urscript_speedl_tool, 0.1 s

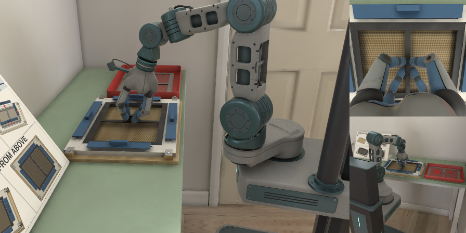R -133 458 1006, -30 95 2, 70 21 68, 20, tips 0 -19 156, 20 0 157, 0 20 156, -19 0 156. Base. Camera 487, 0 42 91, 100 -1 0

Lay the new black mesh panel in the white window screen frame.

speedl(in_tool([0.000, 0.000, 0.000, 0.00, 0.00, 0.00]), a=5)
rq_move(217)
set_thumb([0.000, -0.023, 0.001])
set_index([0.023, 0.000, 0.001])
set_middle([0.000, 0.022, 0.001])
set_ring([-0.023, 0.000, 0.001])
set_base([0.000, 0.000, 0.00])
